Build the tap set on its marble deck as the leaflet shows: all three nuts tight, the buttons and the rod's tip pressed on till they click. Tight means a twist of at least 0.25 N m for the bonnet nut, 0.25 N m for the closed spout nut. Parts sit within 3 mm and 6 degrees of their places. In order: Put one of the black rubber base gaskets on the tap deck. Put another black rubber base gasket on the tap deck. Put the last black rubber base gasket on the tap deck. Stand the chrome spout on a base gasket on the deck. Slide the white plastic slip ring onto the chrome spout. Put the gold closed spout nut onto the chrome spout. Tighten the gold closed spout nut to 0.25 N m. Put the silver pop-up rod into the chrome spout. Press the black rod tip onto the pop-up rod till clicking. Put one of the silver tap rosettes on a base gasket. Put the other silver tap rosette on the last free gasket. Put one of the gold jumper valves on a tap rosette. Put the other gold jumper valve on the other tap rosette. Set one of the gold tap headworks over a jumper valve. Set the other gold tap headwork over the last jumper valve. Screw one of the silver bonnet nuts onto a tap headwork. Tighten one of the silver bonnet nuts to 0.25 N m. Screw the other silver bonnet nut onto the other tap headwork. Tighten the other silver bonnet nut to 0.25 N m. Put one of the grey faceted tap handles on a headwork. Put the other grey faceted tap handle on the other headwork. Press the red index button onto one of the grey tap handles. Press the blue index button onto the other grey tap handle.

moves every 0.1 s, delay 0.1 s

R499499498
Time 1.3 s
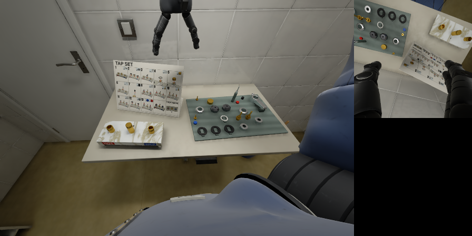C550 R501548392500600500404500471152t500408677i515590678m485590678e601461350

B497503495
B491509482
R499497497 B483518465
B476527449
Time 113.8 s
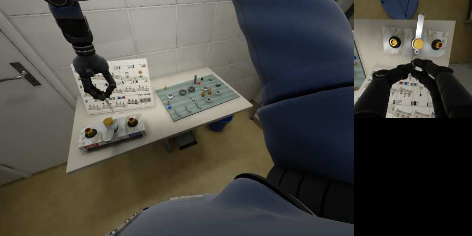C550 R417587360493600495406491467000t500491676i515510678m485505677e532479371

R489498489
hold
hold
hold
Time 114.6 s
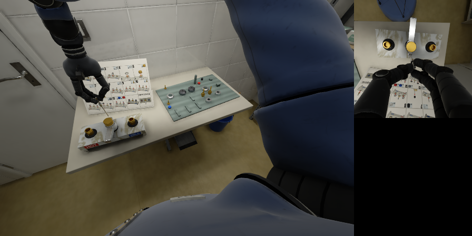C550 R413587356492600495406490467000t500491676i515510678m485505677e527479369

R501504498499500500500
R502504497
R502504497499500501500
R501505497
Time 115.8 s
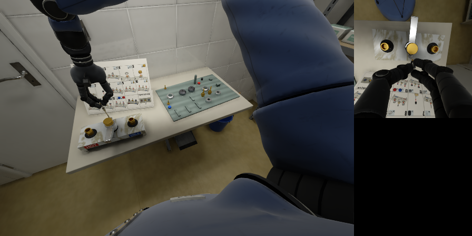C550 R414594356490599493406488467000t500490676i515510678m485505677e529484373

R500505499
R500505499
R499504499
R499504499
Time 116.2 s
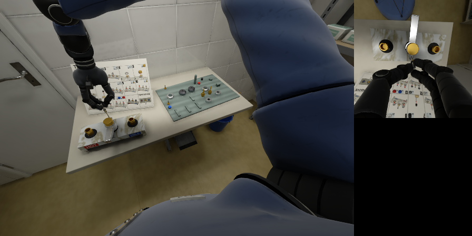C550 R415597356489599493406487467000t500490676i515510678m485505677e529486374

R499504499499500501500e502504502
R500505498
R500505499
R500505499
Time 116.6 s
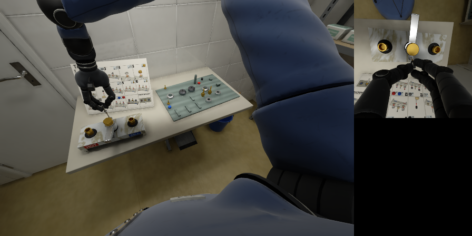C550 R415599356488599492406486468000t500490676i515510678m485505677e530487375

R500505499500500501500
R500505499
R499505499
R498504498
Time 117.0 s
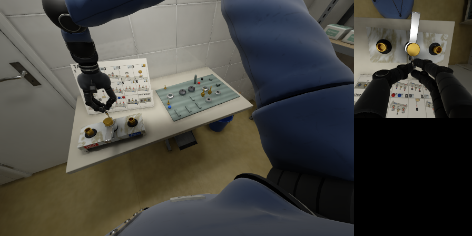C550 R415601356487599492407485468000t500490676i515510678m485505677e530489376

R498504497501500499500
R498504498
R498505498501500498500
R498505498
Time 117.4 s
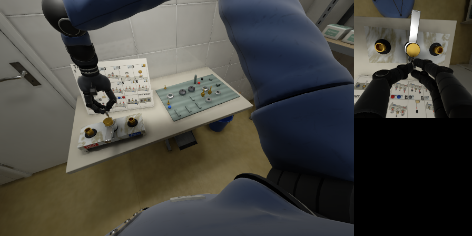C550 R414604356488599493406486467000t500490676i515510678m485505677e529490376

R498505498
R499505499
R499505499500500499500
R499505498
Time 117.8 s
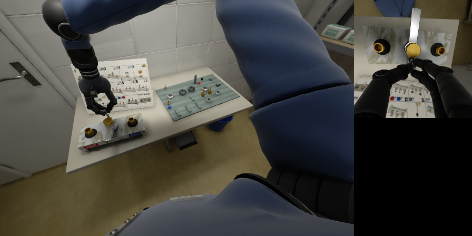C550 R414606356490599493406488467000t500490676i515510678m485505677e527491376

R498505498
R498505498
R498505498
R499503498501500499500
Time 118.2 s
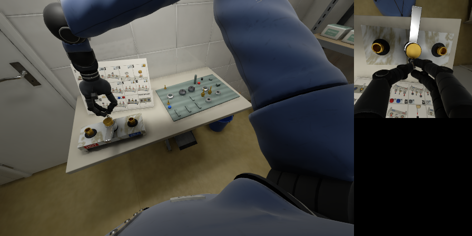C550 R414608356490599493406489467000t500490676i515509678m485505677e525492376

hold
hold
R499499498
Rt500505498i500494498m500497499
R498499498t500507497i500493497m500496498
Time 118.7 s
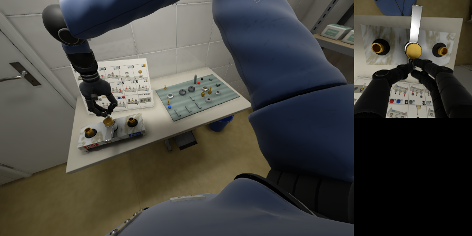C550 R414609356491599494406490467000t500490676i515509678m485505677e524492376

R497499498
hold
Rm500497499
hold
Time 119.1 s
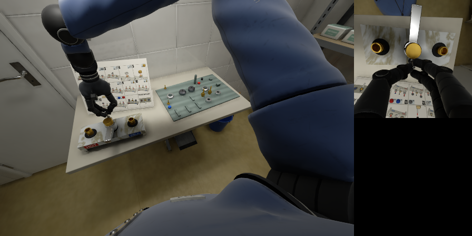C550 R413609356491599494406490467000t500490676i515508677m485503676e523492376

hold
R499499499
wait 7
Rt500506498i500495498m500498499
Rt500502499i500498499m500499499
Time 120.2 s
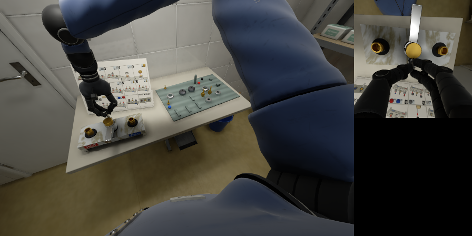C550 R413609356491599494406490467000t500490676i515508677m485503676e524492376

Rt500499500i500501500m500501500
Rt500498500i500502500m500502500
Rt500497500i500503500m500504500
R500499499t500496500i500504500m500505500
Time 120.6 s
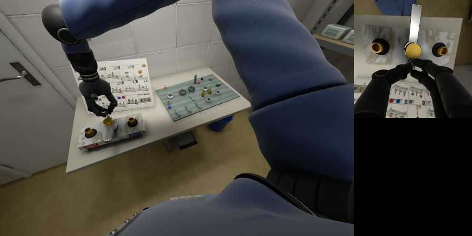C550 R413609356491599494406490467000t500488677i515510678m485504676e524492376

Rt500490500i500509500m500512501
Rm500512502
Rt500495500
Rm500505501
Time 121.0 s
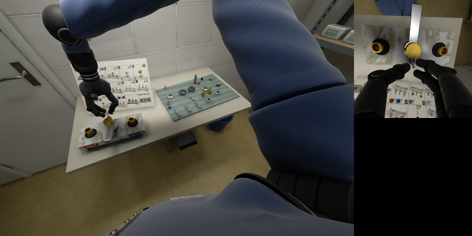C550 R413609356491599494406490467013t500480677i515517677m485514677e524492376

hold
R499492498
R498483497m500501500
R498477497
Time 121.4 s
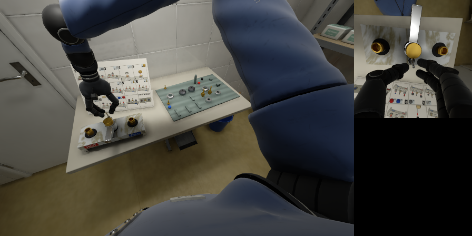C550 R413608356491599494406490467018t500479677i515519678m485519678e524492376

R499478498
R499486499
hold
hold
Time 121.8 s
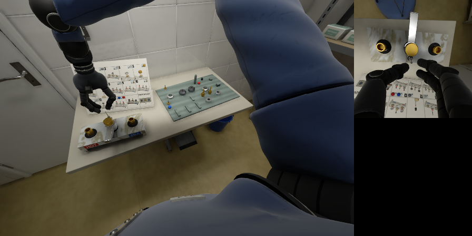C550 R413600355491599494406489467018t500479677i515519678m485519678e525488374

R500499499
hold
hold
hold
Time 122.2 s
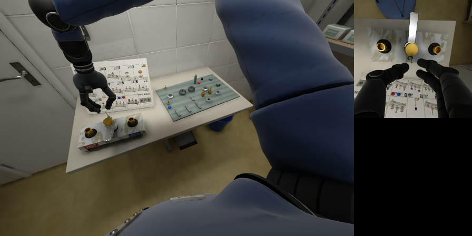C550 R413600355491599494406490467018t500479677i515519678m485519678e525488374

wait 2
Rt500497501i500503501m500503501
Rt500483505i500518505m500518505
Rt500460507i500540506m500537505
Rt500444502i500554503m500557501
Rt500448496i500548497m500551497
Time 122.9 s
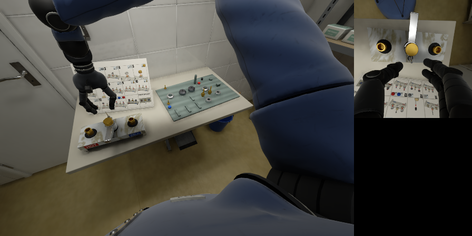C550 R413600355491599494406490467068t500454683i515544684m485543684e525488374

Ri500531495m500537494
Rt500483495i500520495m500519495
Rt500491497
hold
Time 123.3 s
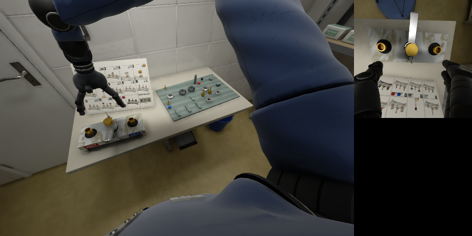C550 R413600355491599494406490467152t500411678i515587679m485589679e525488374

R504500500t500506499i500493499m500493500
R513501503t500513500i500489499m500488500e514501504
R524502509500501500500i500490499m500488500e525501506
R536503515t500510499i500490499m500490499e536503508
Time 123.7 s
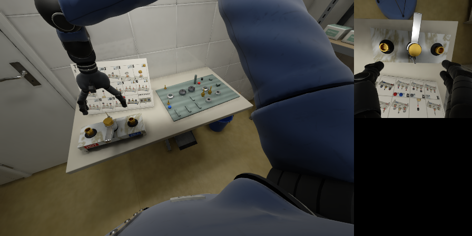C550 R417601357491599494406490467141t500417677i515580678m485581679e528488375

R546505520500502500500t500507500i500488500m500489500e546505509
R553506526500504500500t500507500i500488500m500489500e553506508
R555506530500505499500t500506500i500487500m500488500e555506506
R555507533500506499500t500507500i500488500m500488500e554507504
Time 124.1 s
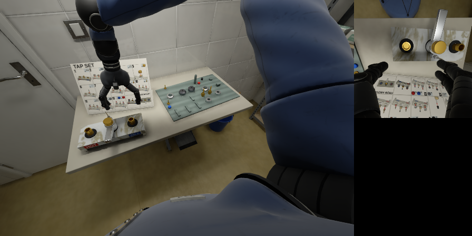C550 R436603366490599494405489471119t500427677i515567678m485568678e546489378

R554507535501507499500t500507500i500488500m500488500e553507502
R552506537501508499500t500508500i500488500m500488500e550507500
R551506540501508498500t500508500i500488500m500488500
R550506541501509498500t500509500i500488495m500488496
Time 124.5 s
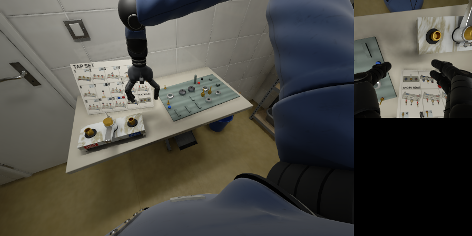C550 R459606381490599495402489481096t500435677i515553678m485554678e569492379

R548507542501510499500t500510500i500488489m500488490e541511497
R548507544501511499500t500510500i500487483m500487484e538509495
R547506545501511498500t500510500i500489487m500489486e533509495
R546506546501511498500t500511493i500489492m500489491e529511496
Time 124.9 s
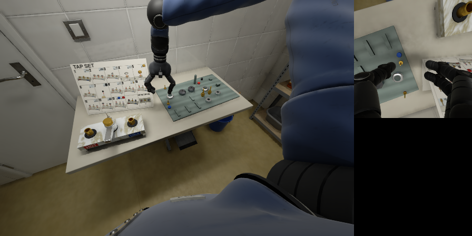C550 R479610400491599497401490496067t500447677i515536665m485537666e587495377

R544506546501511498500t500512489i500490498m500490497e526511497
R543506547502511498500t500512484i500494499m500494499e523511497
R543506548502512498500t500512487i500495500m500495500e519510497
R542506547501511499500t500510492i500495500m500495500e515510498
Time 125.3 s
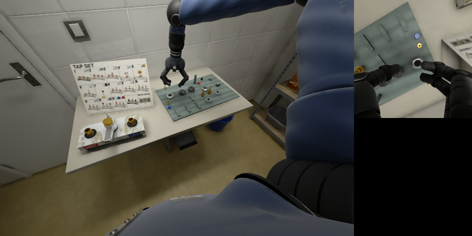C550 R498613420492600499401492512042t500462664i515526660m485527660e598499375

R542506548501510499500t500508497m500495500e511510500
R543506549502510498500t500506500e509511501
R543507548502510498500t500505500e506511502
R543507548501509499500t500503500e503511503
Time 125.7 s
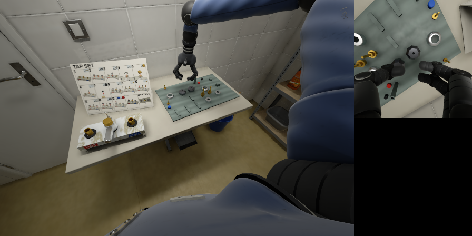C550 R516616440493600500404493526027t500472659i515522660m485522660e604503374

R542506547501508499500t500503499i500498499m500498499e500511504
R543505548501507499500t500501500i500499500m500499500e496510505
R542508546502505498500t500502499i500498499m500498499
R542513544502504499500t500502500i500501500m500501500
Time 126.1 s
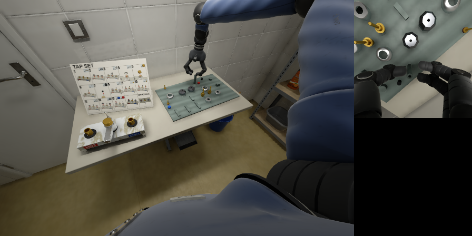C550 R535619461494600501407494537023t500475658i515521660m485521660e605507375

R538521538501503499500
R532528530501502499500
R522529521
R516524514502501499500
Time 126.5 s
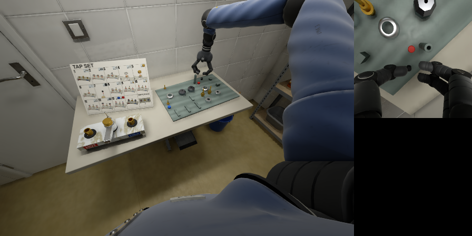C550 R550629476494600501409495540022t500477658i515521660m485521660e602514379

R509514508
R503506502
hold
hold
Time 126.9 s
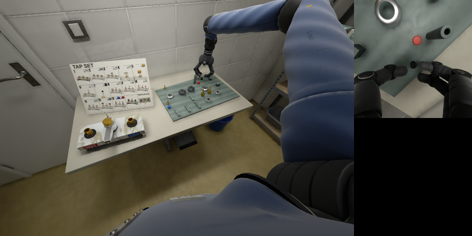C550 R554635479495600502409494541022t500477658i515521660m485522660e601519380

hold
hold
hold
R499498499
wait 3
R499505499
R498512499500499500500
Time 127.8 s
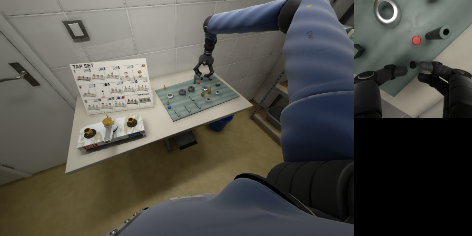C550 R553635479495600502409494541022t500477658i515521660m485522660e601519380

R499515499
R499513499
R499508499
R499504498t500504500i500496500m500496500
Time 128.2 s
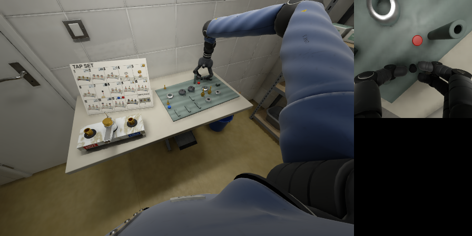C550 R553641479495600502409495540022t500477658i515521660m485522660e601523381

Rm500495500
R500499499t500504500i500495500
Rt500503500i500495500m500495500
Rt500503500i500496500m500495500
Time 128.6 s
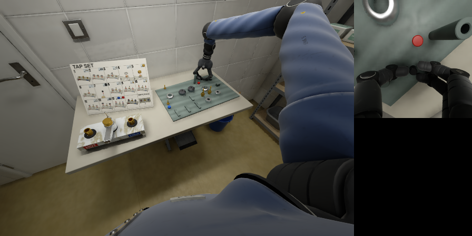C550 R553642479495600502409494540015t500480658i515518660m485518660e601524381

Rt500503500i500495500m500495500
Rt500503500i500495500m500495500
Rt500499500i500495500m500495500
Rt500500499i500500499m500500499
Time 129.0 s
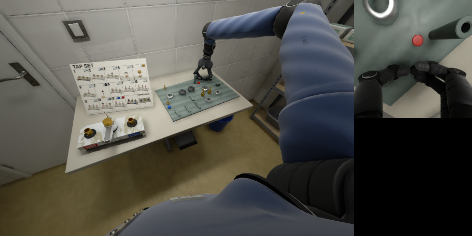C550 R553643479495600502409494540007t500483658i515513660m485513660e601524381

Rt500502499i500500499m500499499
Rt500505497i500499498m500499498
R499497498t500505498
R499495498t500505498i500496498m500497498
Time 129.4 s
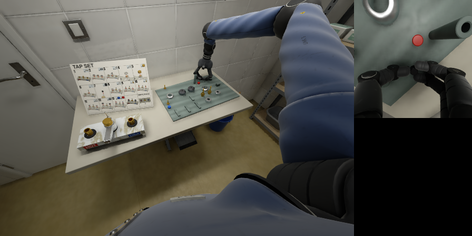C550 R553643479495600502409494540007t500483658i515513660m485512660e601524381

R500492499t500504499i500496499
R499488498m500496499
R495479494
R490468489
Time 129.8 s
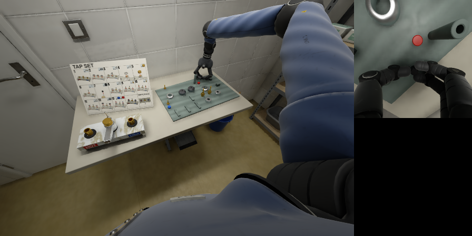C550 R553640479495600502409494540005t500484658i515512660m485512659e601522381

R485456483t500504498i500496498
R479452477e501475493
R470461466499498499500e501477493
R461476456499496499500e503485494
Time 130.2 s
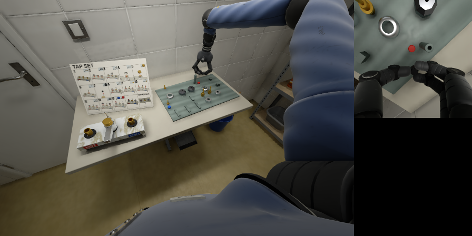C550 R547625473495600503409494540005t500484658i515512660m485511660e605513377

R457487450499495500500e504491495
R456490448499495500500e503493496
R456491447499493500500e500494498
R456491448499492501500e496495500
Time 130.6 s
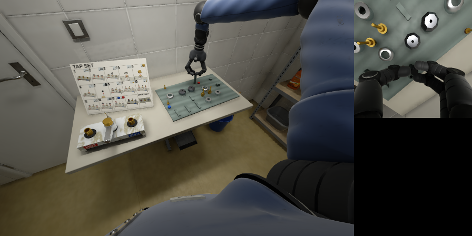C550 R531618454496600503406495534005t500484658i515512660m485511660e607507374

R455492447498491501500e493494501
R455491448499491500500e490494502
R455491448499490500500e486495504
R455492448499489501500e483494504
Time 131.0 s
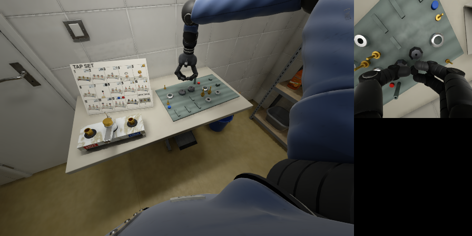C550 R513615433495600502403495523005t500484658i515512660m485511660e605503374

R454491449498489501500e480493505
R454491449498489501500e476493506
R453491450499488500500e472493507
R452492451499488500500e468493507
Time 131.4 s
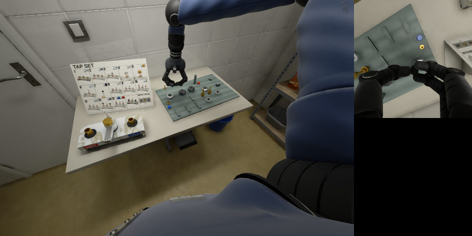C550 R495612412495600501400495508005t500484658i515512660m485511660e597499375

R451492452499489500500e465493507
R450492453499489501500e462492506
R449491454499489501500e459492505
R448491456499490501500e456493504
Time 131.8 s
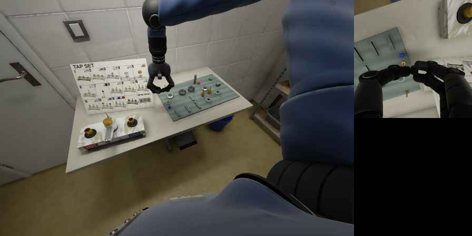C550 R475609393495600500400495491005t500484658i515512660m485511660e582494378

R447491457499490500500e452494504
R445491458499491500500e449495503
R445492461499492500500e449496501
R443492463500493501500e446496498
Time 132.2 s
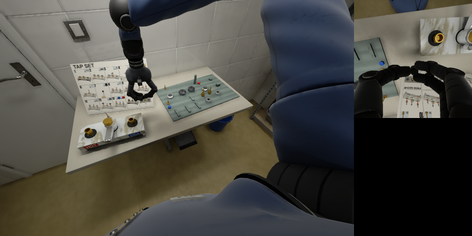C550 R454605375496600499403496477005t500484658i515512660m485511660e561490379

R443492466500494501500e446496495
R443492468500495501500e445497493
R447492472e450500493
R453493477500498501500e456500492
